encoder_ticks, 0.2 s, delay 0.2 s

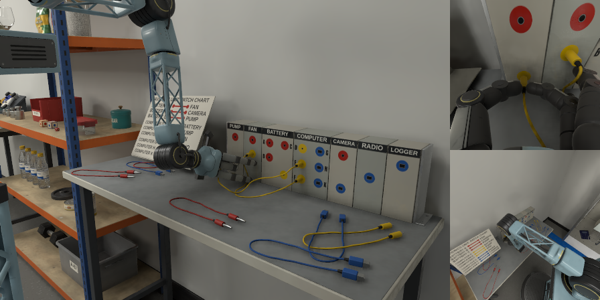R joints 15 85 -13 106 4 -83 109, 710 -335 55, 87 -40 -29, -44 -90 -8, 5, tips 0 -17 159, 30 95 176, 0 12 162, -30 94 176. Torso joints 789. Base. Camera -469 -713 412, 92 31 -24, 32 -95 -1
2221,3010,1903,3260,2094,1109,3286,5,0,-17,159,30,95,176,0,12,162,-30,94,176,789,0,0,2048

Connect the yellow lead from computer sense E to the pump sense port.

2225,3029,1902,3228,2096,1080,3283,0,0,6,142,30,94,177,0,-23,135,-30,94,177,789,0,0,2048
